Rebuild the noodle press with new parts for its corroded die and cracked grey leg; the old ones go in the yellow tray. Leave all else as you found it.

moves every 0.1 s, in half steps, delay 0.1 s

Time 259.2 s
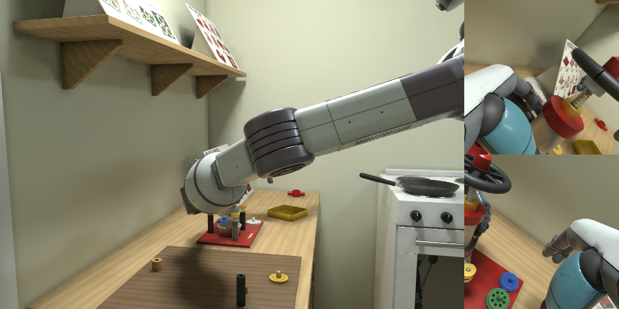C507 R519567619483598503403483516119t521486652i530630654m506630654e665506646 L495579578571534562566500424056t521482654i530405655m506406655e522518433

Lt500496500i500506500m500506500
Lt500495500i500506500m500501500
Lt500495500i500501500m500500499
L502500499500498500500t500494499i500504499m500504499
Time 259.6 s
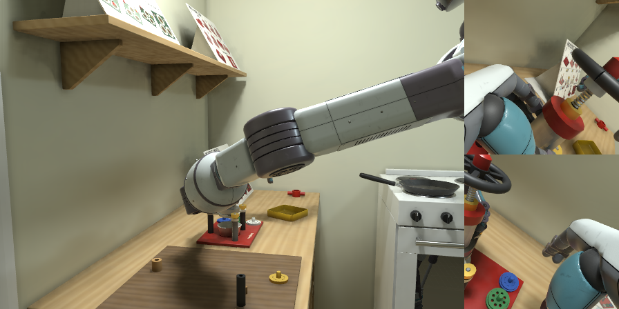C507 R519567619483598503403483516119t521486652i530630654m506630654e665506646 L495579578571534562566500424047t521478654i530411655m506410655e522518433

L503500496500492500500t501481496i499513497m500509497
L503498496500484500500t503469492i499522494m500513496
L504498495500474500500t504466490i499524493m501514495
L504498495500468500500t504466490i500524493m501515496
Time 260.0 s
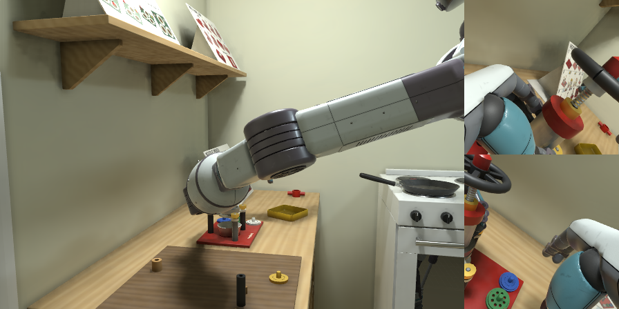C507 R519567619483598503403483516119t521486652i530630654m506630654e665506646 L495579578567534566570500428043t521475653i530412655m505411654e522519430

L506498495500464500500
L507498496500464500500
L507498496502464499500
L509498495502464499500
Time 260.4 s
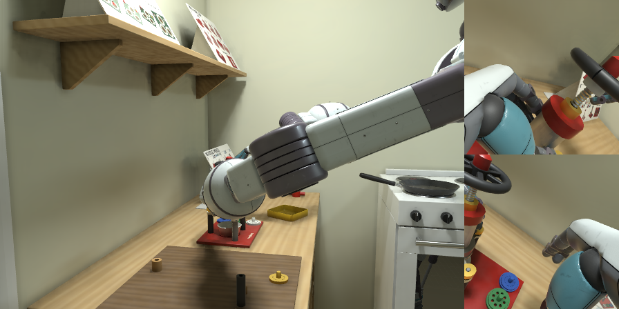C507 R519567619483598503403483515119t521486652i530630654m506630654e665506646 L496579578549535580585500448043t521475653i530412654m506412655e525526419

L510498497502464499500
L508498498502464499500
L509496500502464499500e555588494
L509496500502464499500e554582504
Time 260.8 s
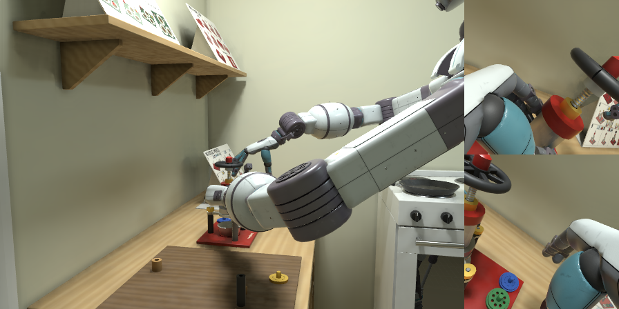C507 R519567619483598503403483516119t521486652i530630654m506630654e665506646 L496579578524535591597500475043t521475653i531412654m506412655e537547412

L509496500503464501500e555580515
L510496502503464501500e554576522
L508496503503464501500e551568530
L508496503503462501500e549560538
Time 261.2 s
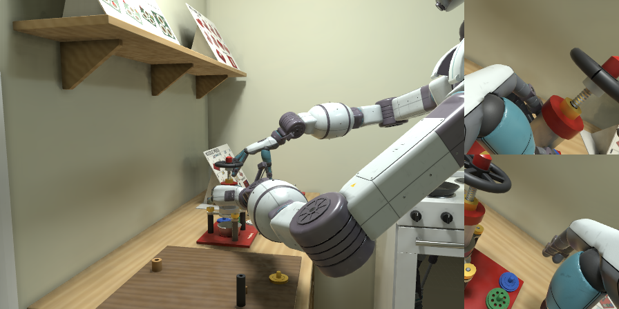C507 R519567619483598503403483516119t521486652i530630654m506630654e665506646 L497579578503535594600500497043t521475653i530412654m506412655e545559414

L508494503503462501500
L508494503503464501500
L509494504503464501500
L509494504503464501500e540540560
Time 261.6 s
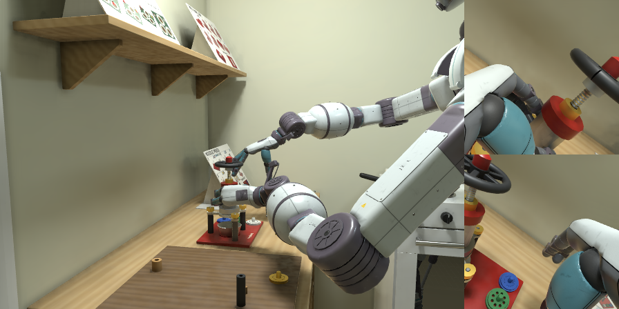C507 R519567620483598503403483516119t521486652i530630654m506630654e665506646 L497579578476535590597500526043t521475653i530412654m506412655e556572425

L509494504501462502500e535532565
L507494505501462502500e535528569
L507494505501464502500e536524571
L507494505501464502500e536520574
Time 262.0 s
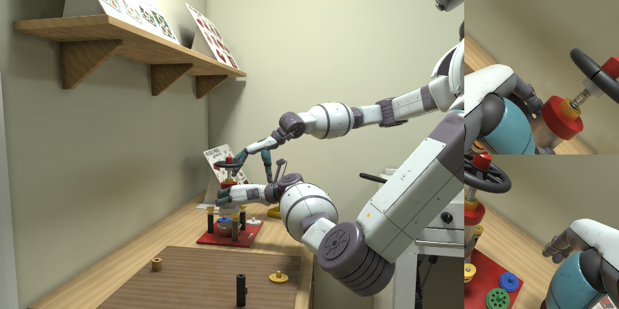C507 R519567619483598503403483516119t521486652i530630654m506630654e665506646 L497579578453535581586500551043t521475653i530413654m506412655e564578439

L506492508501462502500e535514577
L506492508501462502500e532508580
L506492508501464502500e530504581
L506492508501464502500e530498581
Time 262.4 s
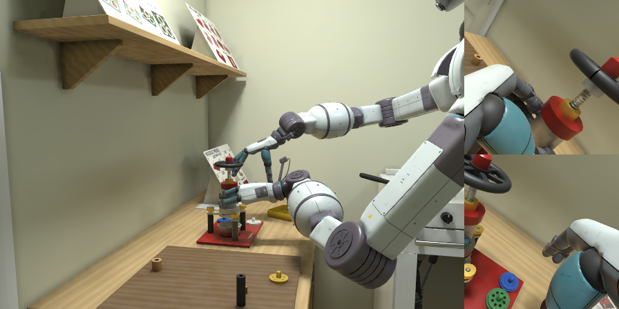C507 R519567619483598503403483516119t521486652i530630654m506630654e665506646 L498579578433535566570500571043t520475653i530413654m506412655e570581454

L505492509501462502500t506465491e525492584
L505492509501464502500e510478580
L506492508501468502500e492470567
L505490509501472502500e483464558
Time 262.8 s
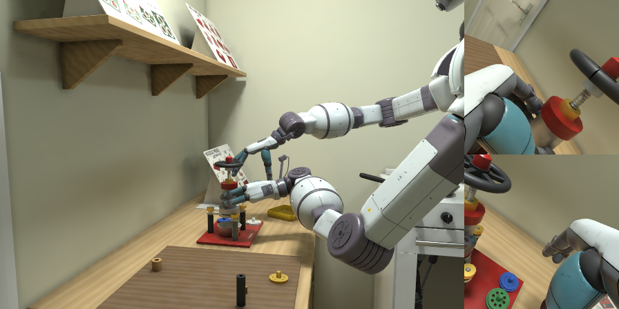C507 R519567619483598503403483516119t521486652i530630654m506630654e665506646 L498579578419535547550500587042t520475653i530413654m506412655e573577469

L504492507500480500500e484470544
L503492505500488500500e489476531
L503492505500494500500e493486517
L502492504
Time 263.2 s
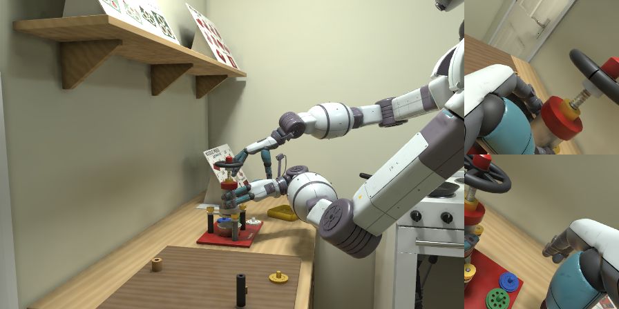C507 R519567619483598503403483516119t521486652i530630654m506630654e665506646 L498579578413535536538500592042t520475653i530413654m506412655e571573475

L502492504501500502500
hold
hold
L502498504e494494501
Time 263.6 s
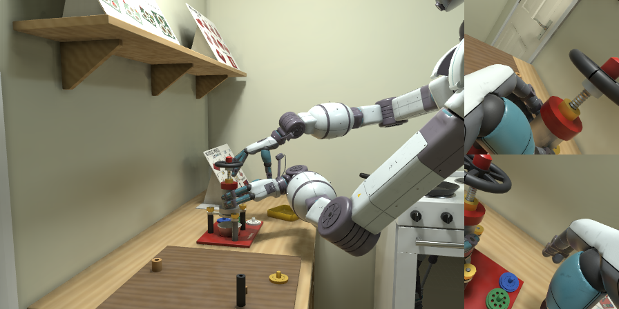C507 R519567619483598503403483516119t521486652i530630654m506630654e665506646 L498579579413535535537500593042t520475653i530413654m506412655e570573475

L502502504t505473494i499518496m500510497e489490501
Lt502491499i500506499m500504499e491492500
Lt499500500i500500499m500500501
Lt500501500i500500499m500499500
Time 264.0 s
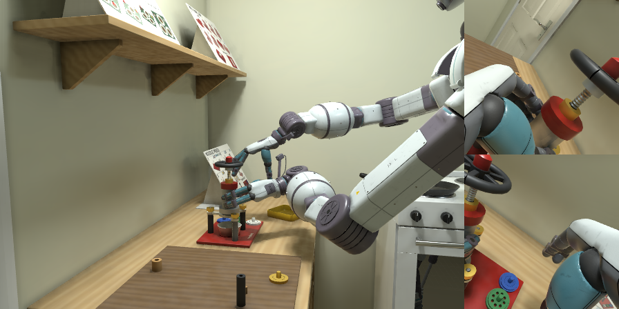C507 R519567619483598503403483516119t521486652i530630654m506630654e665506646 L498579579413534535537500593045t520476653i530411655m505411655e569571475

Li500500499
Lt500501499i499500500m500500499
Lt500503500i500498501m500498500
Lt500506500i500494501m500494500
Lt501507500i500490500m500490499
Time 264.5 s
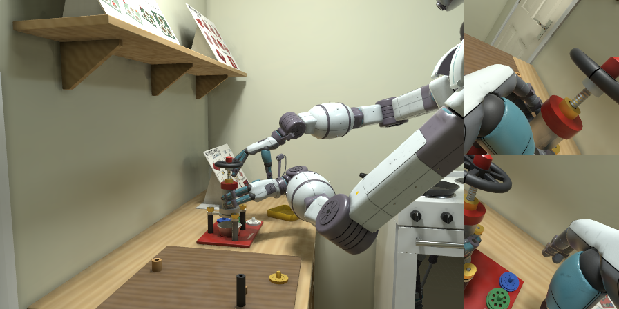C507 R519567619483598503403483516119t521486652i530630654m506630654e665506646 L498579579413534535538500593050t520479653i530408655m505408655e569572475

Lt501506500m500490499
Lm500495500
hold
hold
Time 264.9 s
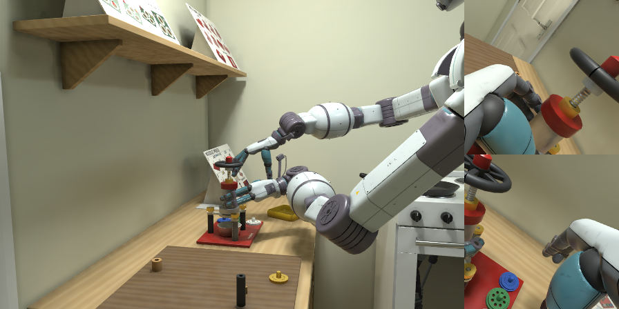C507 R519567619483598503403483516119t521486652i530630654m506630654e665506646 L498579579413534535538500593067t521485653i530399655m505398654e569572475

L499500498500508500500t500501500i500499500e484498481
L498500496500516500500e485508463
L496500493500526500500e499524445
L496500493500532500500e506532432
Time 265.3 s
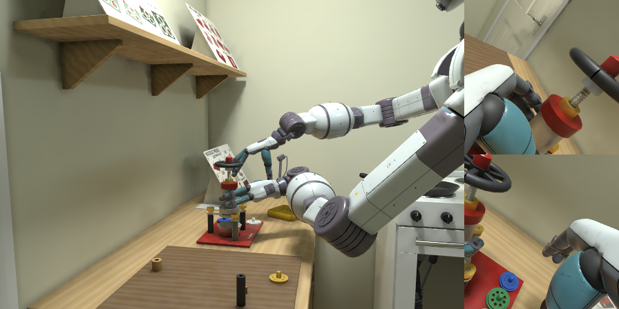C507 R519567619483598503403483516119t521486652i530630654m506630654e665506646 L498579579417535544547500588068t521486653i530398655m505398655e567574469

L496498493500536500500e493522425
L496498493501536502500e480510421
L495498494501536502500e472500420
L495500494500538500500e471496421
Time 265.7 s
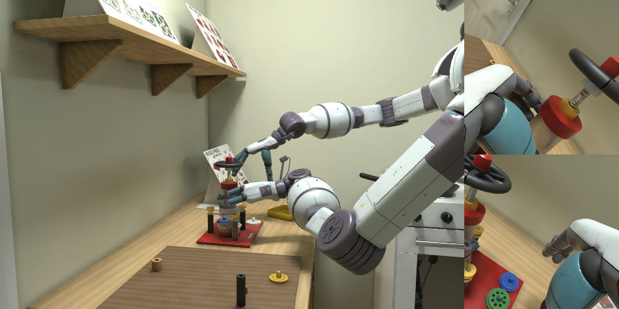C507 R520567619483598503403482516119t521486652i530630654m506630654e665506646 L498579579429534561565500576068t521486653i530398655m505398655e566576457

L495500494500538500500e469490422
L495500494500536500500e467486422
L495500494502536499500e467480427
L494502496502538499500e467476427
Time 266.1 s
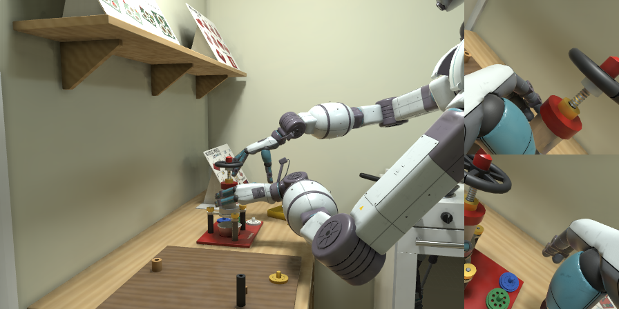C507 R520567619483598503403483516119t521486652i530630654m506630654e665506646 L498579578450535579584500554068t521486653i530398655m505398655e558574438

L492498497500538500500e466472430
L493500495500538500500e466468434
L493500495500538500500e465464437
L491500496500538500500e465460444
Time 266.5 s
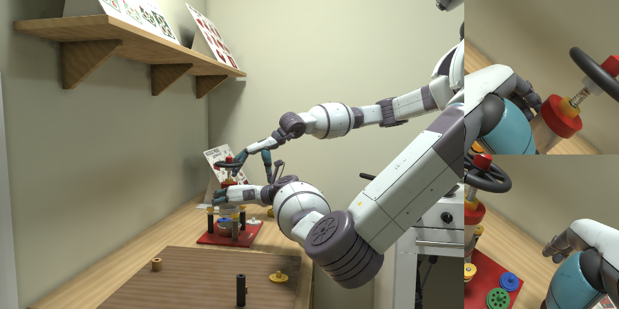C507 R519567619483598503403483516119t521486652i530630654m506630654e665506646 L497579578469534589594500533068t521486653i530398655m505398655e553569428

L494500496502536499500e466458450
L494500496502536499500
L492498497500538500500
L493500499499538498500
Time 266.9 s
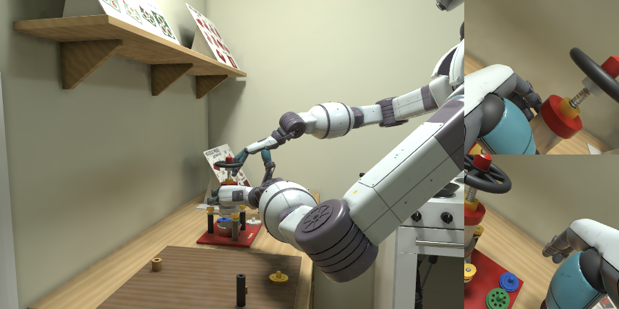C507 R519567619483598503403483516119t521486652i530630654m506630654e665506646 L497579578496534594600500504068t521486653i530398655m505398655e545559416

L493500499499536498500
L490500498500536500500
L491500500500538500500
L490498498500538500500
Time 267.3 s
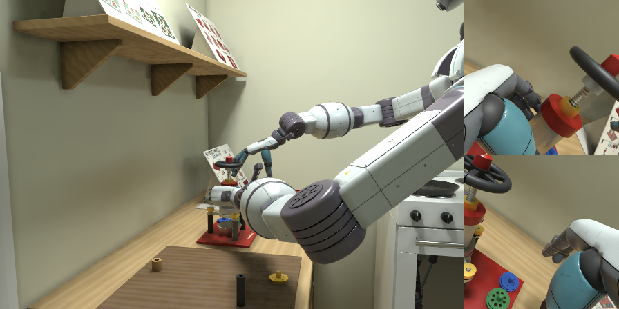C507 R519567619483598503403483516119t521486652i530630654m506630654e665506646 L497579578521534592597500478068t521486653i530398655m505398655e537547413

L491498500500536500500
L491500500499536498500
L491500500497536499500
L490498503498536501500
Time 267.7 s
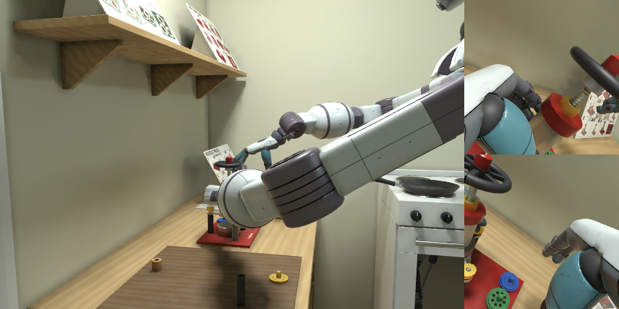C507 R519567619483598503403483516119t521486652i530630654m506630654e665506646 L496579578544534583588500453068t521486653i530398655m505398655e528531416

L491498505498536501500e470438547
L491498505500536500500e476450555
L490500503498536501500e482460561
L491498505498536501500
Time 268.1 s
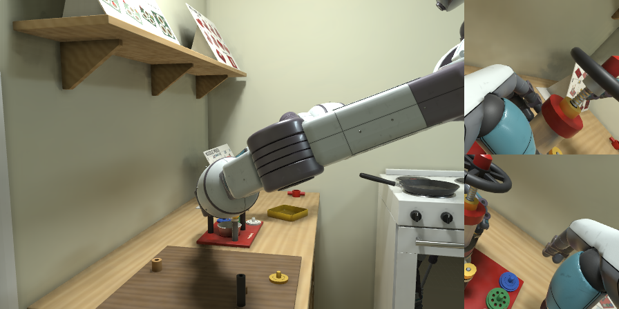C507 R519567619483598503403483516119t521486652i530630654m506630654e665506646 L496579578564534569573501432068t521486653i530398655m505398655e523521427

L496500505497532499500
L497500504497526499500
L497498504500520500500
L496498502500514500500
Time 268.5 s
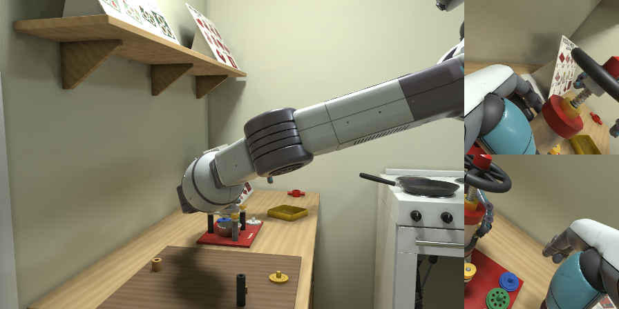C507 R519567619483598503403483516119t521486652i530630654m506630654e665506646 L495579578576534555559500419068t521486653i530398655m505398655e522518438

hold
hold
hold
L500500500501500502500t500498500i500502500m500502500
L498500501t500494500i500505500m500505500
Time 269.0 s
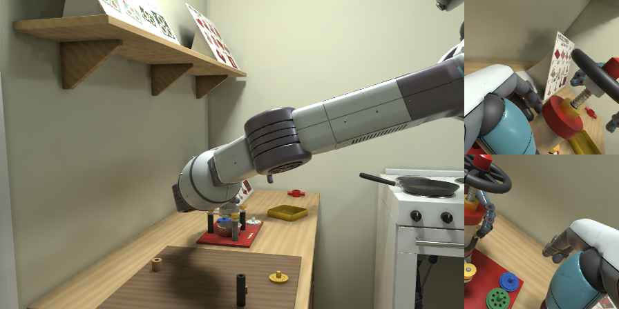C507 R519567619483598503403483516119t521486652i530630654m506630654e665506646 L495579578578534553556500417067t521486653i530398655m505399655e522518440

Lm500505500
Lt500495500i500505500m500505500
Lt500496500i500505500m500505500
Li500505500m500505500
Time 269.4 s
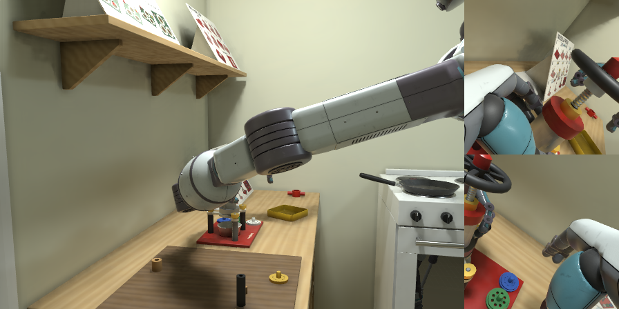C507 R519567619483598503403483516119t521486652i530630654m506630654e665506646 L495579579578534553556500417054t521479653i530405655m505405655e522518441

Lt500497500i500505500m500505500
Lt500497500i500505500m500505500
Lt500496500i500505500m500505500
Lt500501500i500502500m500501500
Lt501488498i500508498m500504498
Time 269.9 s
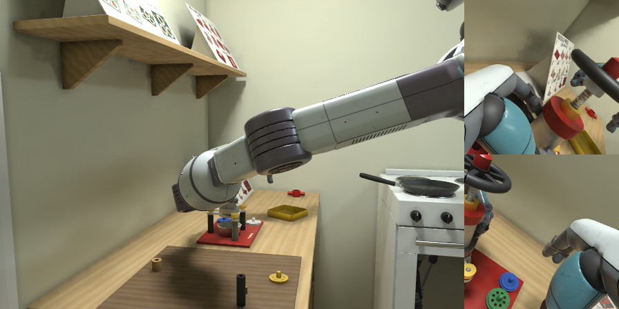C507 R519567619483598503403483516119t521486652i530630654m506630654e665506646 L495579579578534553556500417046t521477653i530410655m505411655e522518441

Lt502475495i499516496m501508497
Lt503465491i499522494m501512496
L499500498
L501500497500492500500t503465491i500523494m500513497
L501500497500482500500
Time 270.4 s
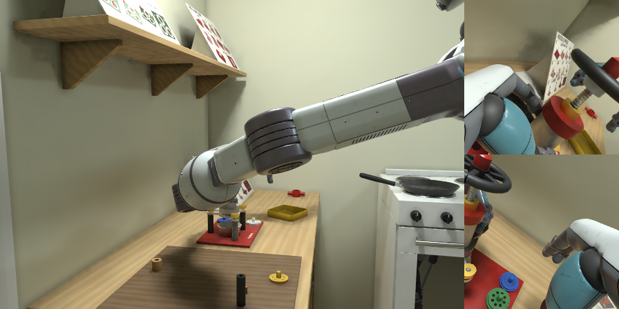C507 R519567619483598503403483516119t521486652i530630654m506630654e665506646 L495579579577534554558500418043t521475653i530412654m506412654e522518439

L504500495500472500500t503465490
L506500495500466500500
L506500495500464500500
L506500495502462499500
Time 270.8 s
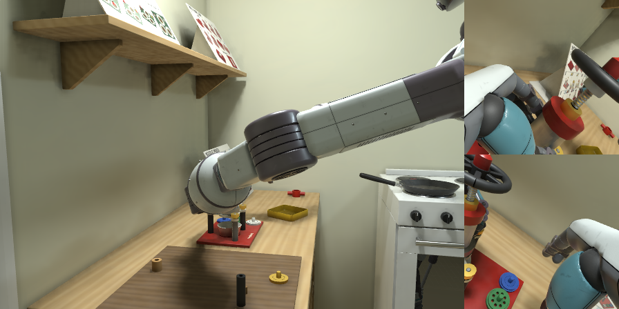C507 R519567619483598503403483515119t521486652i530630654m506630654e665506646 L495579578562535570575500433042t521475653i530412654m505412654e523520426

L507500496502462499500
L507498496502462499500
L508498498502464499500
L509498500500464500500
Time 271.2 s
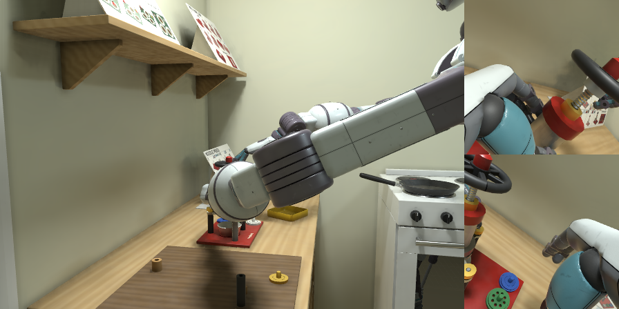C507 R519567619483598503403483516119t521486652i530630654m506630654e665506646 L495579578544535583588500453042t521475653i530412654m505412654e526528417

L509496500500462500500
L509496500502462499500
L509496500503462501500e555592499
L508498503503462501500e555584510
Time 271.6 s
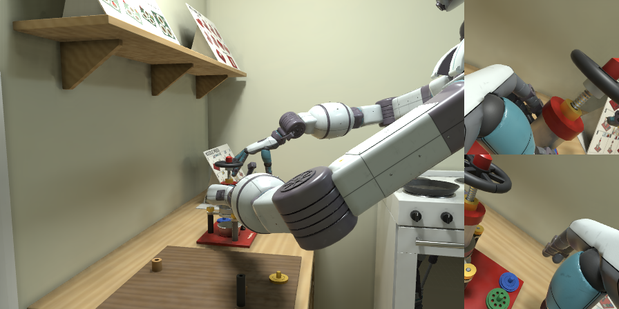C507 R519567619483598503403483516119t521486652i530630654m506630654e665506646 L496579577517536592598500482042t521475653i530412654m505412655e538549412

L508496503503462501500e556578521
L508496503503462501500e553572529
L509496504503462501500e550566537
L509496504503462501500e547560543
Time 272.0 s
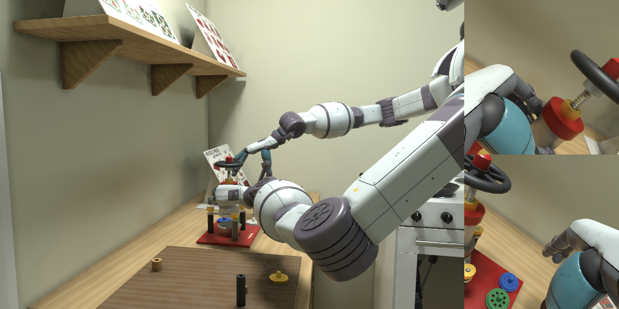C507 R519567619483598503403483516119t521486652i530630654m506630654e665506646 L497579577495535593600500506042t521475653i530412654m505413654e545560415

L507496505503462501500e544554551
L508496507503462501500e543548559
L506494508503462501500e542542564
L506494508501462502500e540536569
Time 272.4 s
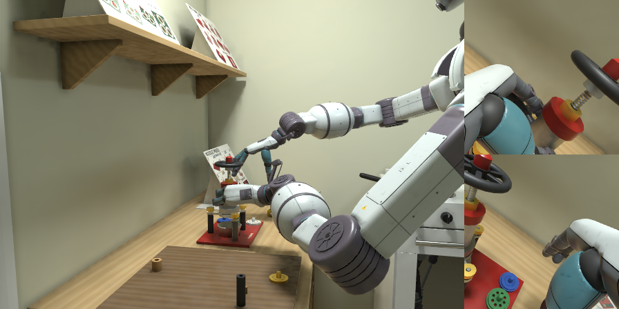C507 R519567619483598503403482516119t521486652i530630654m506630654e665506646 L497578577467535588594499535042t520475653i530413654m505413654e556573427

L505494509501462502500e538530575
L505494509501460502500e537526577
L503494510502460504500e536520583
L504494512502462504500e534514584
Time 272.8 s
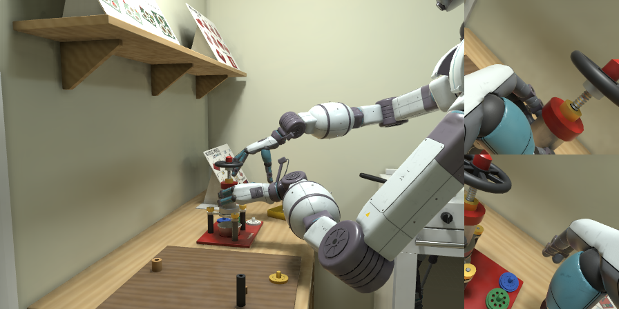C507 R520567619483598503403483516119t521486652i530630654m506630654e665506646 L498578577444535575580500560042t520475653i530413654m505413654e564578442

L502494513501462502500t506465490e532508585
L501494511501462502500e529502588
L501492511501460502500e529498588
L502492513501462502500e525490588
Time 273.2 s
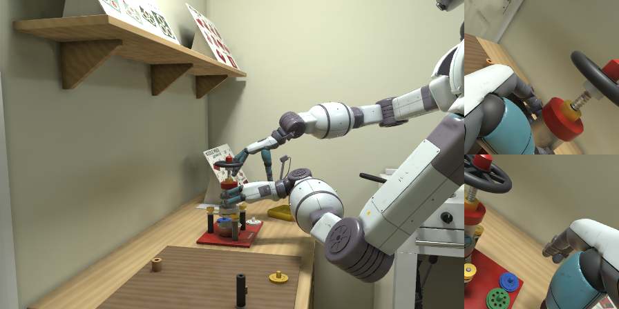C507 R519567619483598503403483516119t521486652i530630654m506630654e665506646 L498578578426535558561500579042t520475653i530413654m505413654e571580459

L502492513501466502500e508478577
L501492511499472503500e490468564
L498492510499478503500e484470548
L497492508501486502500e489476535
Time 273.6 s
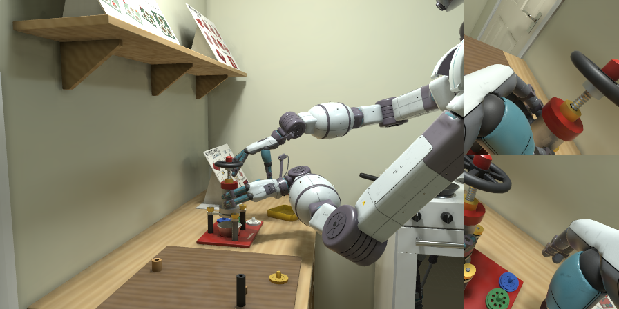C507 R519567619483598503403483516119t521486652i530630654m506630654e665506646 L499578578416535541544500590042t520475653i530413655m505413654e571575471

L496492506501492502500e492484520
hold
Lt507465490
hold
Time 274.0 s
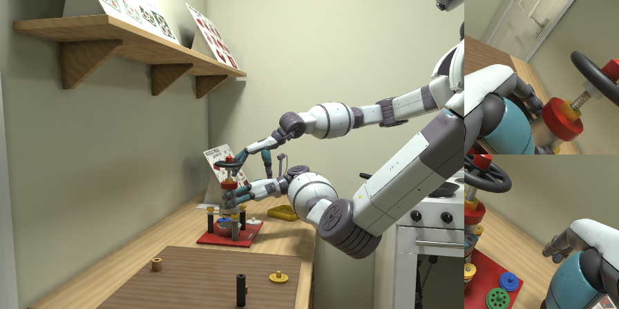C507 R519567619483598503403483516119t521486652i530630654m506630654e665506646 L499578578414535538540500591042t520475653i530413655m505413654e570574473

hold
L496498505e492494502
L496502505t506473494i499516496m501508498e487490500
L494504505t502491499i500506499m500503499
Lt499500500i500499500m499500500
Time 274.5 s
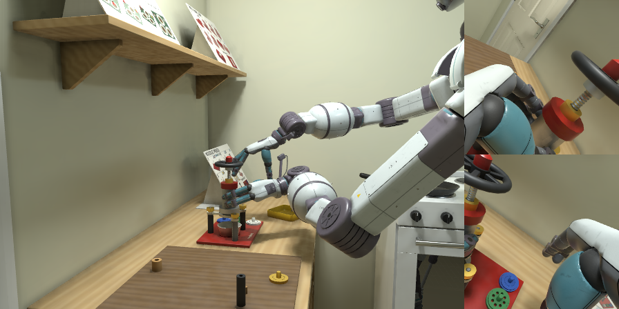C507 R520567619483598503403482516119t521486652i530630654m506630654e665506646 L499578578414534538540500592043t520475653i530412655m505412654e569573473

Lt499501500m500499500
hold
Lt500500499i500499500m500499500
Lt500502500i500497500m500498500
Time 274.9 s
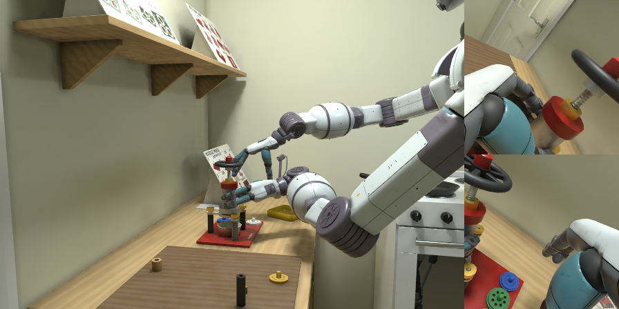C507 R519567619483598503403483516119t521486652i530630654m506630654e665506646 L498579578414534538540500592047t520478653i530410655m505410654e569573473

Lt500505500i500493500m500493500
Lt501508500i500491500m501489500
L500498500i500492500m501490500
Lm501495500
